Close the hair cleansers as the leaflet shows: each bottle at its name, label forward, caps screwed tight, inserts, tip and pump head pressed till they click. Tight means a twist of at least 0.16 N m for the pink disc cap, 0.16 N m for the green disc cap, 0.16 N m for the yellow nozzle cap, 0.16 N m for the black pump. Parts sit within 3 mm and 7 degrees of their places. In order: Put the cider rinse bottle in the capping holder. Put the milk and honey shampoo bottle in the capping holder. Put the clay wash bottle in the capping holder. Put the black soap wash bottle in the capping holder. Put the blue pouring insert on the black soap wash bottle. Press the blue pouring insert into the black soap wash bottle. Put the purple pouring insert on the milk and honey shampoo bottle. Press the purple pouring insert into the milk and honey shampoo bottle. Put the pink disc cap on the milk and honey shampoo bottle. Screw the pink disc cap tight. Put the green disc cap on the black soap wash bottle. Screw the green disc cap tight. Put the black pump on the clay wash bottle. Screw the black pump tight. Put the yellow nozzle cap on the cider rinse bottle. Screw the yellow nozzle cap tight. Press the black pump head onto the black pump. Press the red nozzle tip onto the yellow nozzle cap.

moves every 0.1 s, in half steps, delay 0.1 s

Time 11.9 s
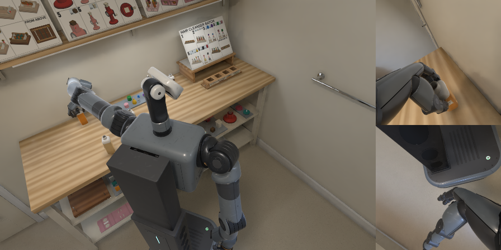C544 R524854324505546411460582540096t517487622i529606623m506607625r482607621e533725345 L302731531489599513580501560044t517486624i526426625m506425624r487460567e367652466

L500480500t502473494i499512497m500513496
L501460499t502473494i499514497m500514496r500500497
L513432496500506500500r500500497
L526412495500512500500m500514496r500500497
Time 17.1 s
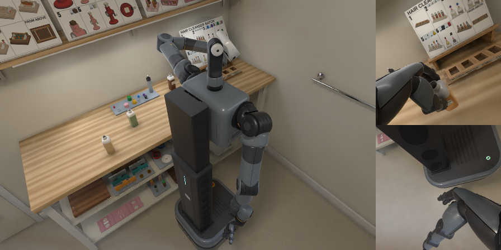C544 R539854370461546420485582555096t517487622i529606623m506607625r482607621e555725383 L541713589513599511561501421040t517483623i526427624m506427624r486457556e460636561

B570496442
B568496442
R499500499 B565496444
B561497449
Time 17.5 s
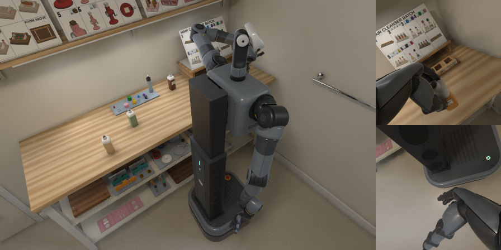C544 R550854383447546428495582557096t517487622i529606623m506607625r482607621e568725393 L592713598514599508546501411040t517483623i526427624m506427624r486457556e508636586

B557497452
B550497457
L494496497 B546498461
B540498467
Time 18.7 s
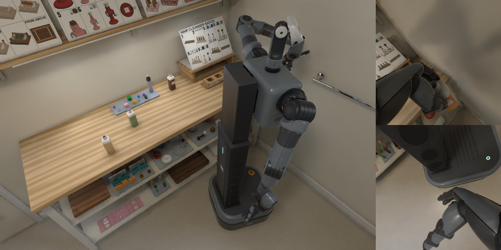C544 R569854398432546442508582556096t517487622i529606623m506607625r482607621e590724404 L657713598516599505524501403040t517483623i526427624m506427624r486457556e580636606

B500499524
R501500499 B500499531
L499498501 B500499538
B500499546
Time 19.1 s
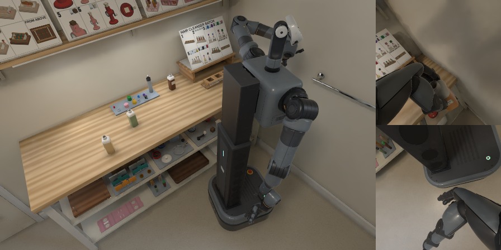C544 R575854397437546437504582557096t517487622i529606623m506607625r482607621e595724405 L648713603515599506532501405040t517483623i526427624m506427624r486457556e572636606

L497498500 B500499552
B500499557
B500499562
B501499568
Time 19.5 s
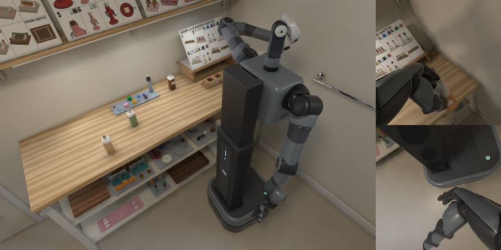C544 R588854398448546428495582557096t517487622i529606623m506607625r482607621e606724408 L627713613514599509546501411040t517483623i526427624m506427624r486457556e552636603

L497498500 B501499573
B501499577
B500499580
R500500500 B500499581
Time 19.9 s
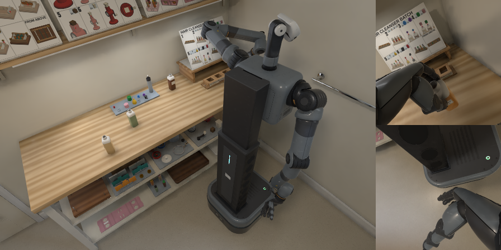C544 R605854401465546418482582554096t517487622i529606623m506607625r482607621e620724415 L595713620512599512565501424040t517483623i526427624m506427624r486457556e526635594

Lt501473494i499512498 B501499583
B501499585
B501499586
R500500500500498500500 B501499585
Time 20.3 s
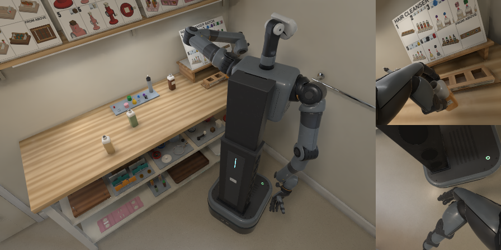C544 R623854410486546412469582548096t517487622i529606623m506607625r482607621e634724427 L559713620509599514582501442040t516483623i526427625m506427624r486457556e498635577

B501499584
B501499583
B501499581
B501498578
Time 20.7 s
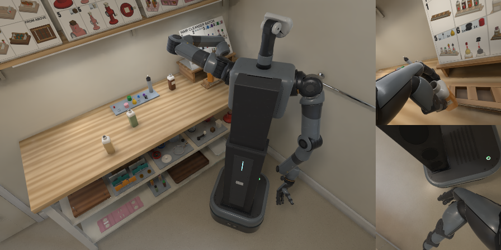C544 R638854423509546412458582539096t517487622i529606623m506607625r482607621e644725443 L524713610505599516593501464040t516483624i526427625m506427624r486457556e476635554

B501498574
B501498571
B502498566
B502498560
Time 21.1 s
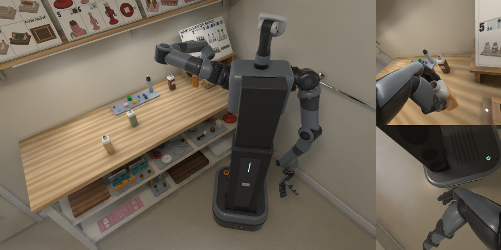C544 R647854436526546415452582530096t517487622i529606623m506607625r482607621e651725458 L500713597502599517599501483040t516483624i526427625m506427624r486457556e461635529

L501498501t504473494m500515495 B501498555
B501498549
L501498499 B501498542
L503498500 B501498534
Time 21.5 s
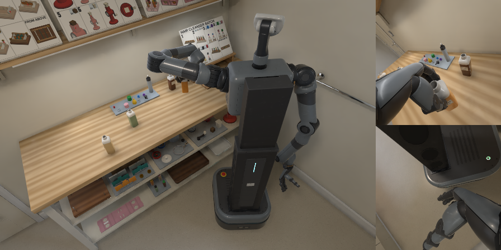C544 R654854449541546421447582520096t517487622i529606623m506607625r482607621e653725471 L479713581499599517600501501040t517483624i526427625m506427624r486457556e454635509

B501498527
B501498520
L501498501 B502498513
R500500497500502500500 L501498501 B502498506
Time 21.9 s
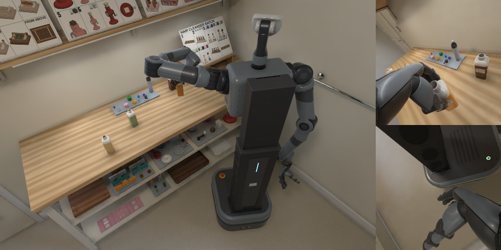C544 R656854455547546425445582516096t517487622i529606623m506607625r482607621e653725477 L471713573497599516600501509040t517483624i526427625m506427624r486457556e452636498

hold
hold
hold
L522498517500508500500 B500500500
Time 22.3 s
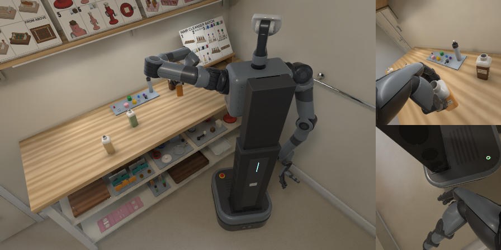C544 R656854455547546425446582516096t517487622i529606623m506607625r482607621e653724478 L471713573497599516600501510040t517483624i526427625m506427624r486457556e452636497

L545498537500514500500
L562498554500520500500
L572498564500526500500
L576498568500528500500
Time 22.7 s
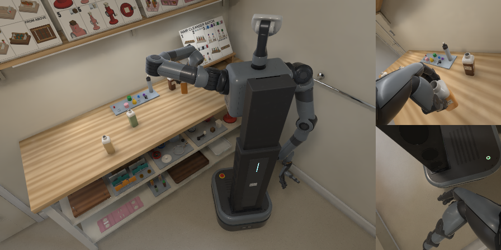C544 R656854455547546425446582516096t517487622i529606623m506607625r482607621e653724478 L481713581499599516600501498040t517483624i526427625m506427624r486457556e452638505

L576498566500526500500
L576496563500526500500
L577496564500526500500
L579496566501528499500e535510570
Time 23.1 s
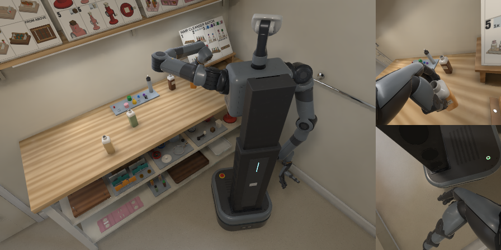C544 R656854455547546425446582516096t517487622i529606623m506607625r482607621e653724478 L498713596502599515598501478040t517483624i526427625m506427624r486457556e456643523

Re500500500 L579498566501528499500
L576498566501528499500
L574498567500526500500
L574496567501526499500
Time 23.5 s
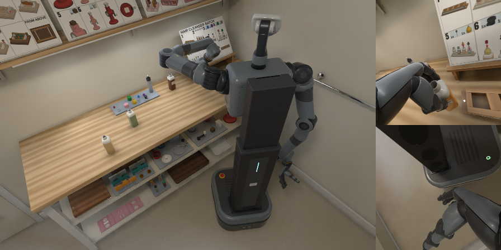C544 R656854455547546425445582516096t517487622i529606623m506607625r482607621e653725478 L515713610506599514591501459040t517483624i526427625m506427624r486457556e464646537

L577498567501528499500
L577498567501528499500
L576498566501526499500
L576500566501526499500
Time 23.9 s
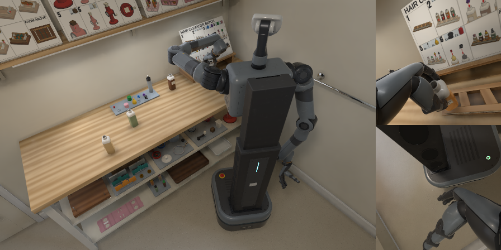C544 R656854455547546425446582516096t517487622i529606623m506607625r482607621e653724478 L531713625509599512581500441040t517483624i526427625m506427624r486457556e475649549

L577498567501528499500
L577498567501528499500
L576498566501526499500
L574502564501526499500
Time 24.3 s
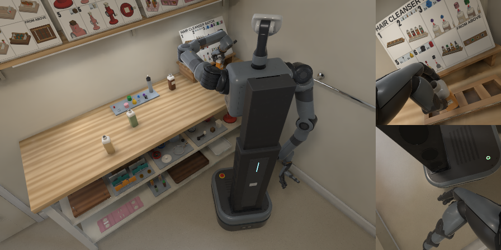C544 R656854455547546425446582516096t517487622i529606623m506607625r482607621e653724478 L549713639511599510568500426040t517483624i526427625m506427624r486457556e488651558

L567508560501524499500
L544520539503516500500
L518528516
L503522506
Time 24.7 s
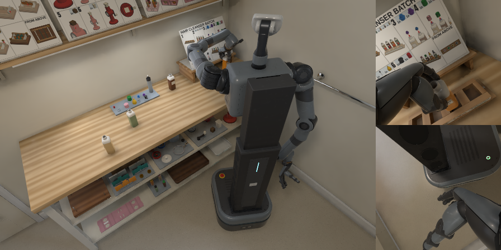C544 R656854455547546425445582516096t517487622i529606623m506607625r482607621e653724478 L561716649512599508556500417040t517483624i526427625m506427624r486457556e502654564

L497508500501500499500
hold
hold
L500502500500500497500
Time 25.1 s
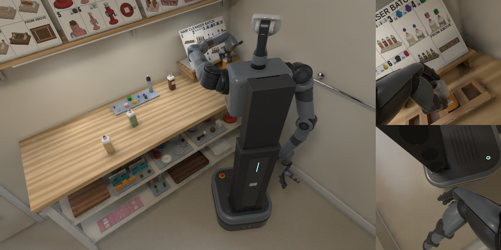C544 R656854455547546425446582516096t517487622i529606623m506607625r482607621e653724478 L561718649513599509556500417040t517483624i526427625m506427624r486457556e503656564

L499508501500502497500
L497510500
L497508500
L499508499
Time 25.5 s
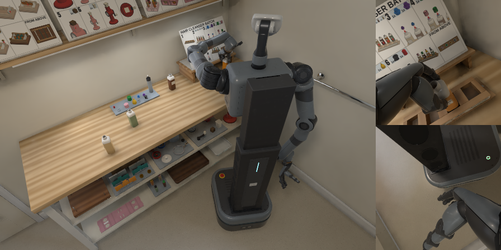C544 R656854455547546425446582516096t517487622i529606623m506607625r482607621e653724478 L561720650514599509555499417040t517483624i526427625m506427624r486457556e502657564

L500510497
L500518497
L499524499
L500526500
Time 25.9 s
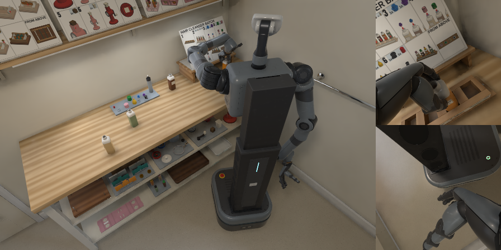C544 R656854455547546425446582516096t517487622i529606623m506607625r482607621e653724478 L561724649514599509555499417040t517483624i526427625m506427624r486457556e502658564

L500524500
L500516500
L499508499
hold
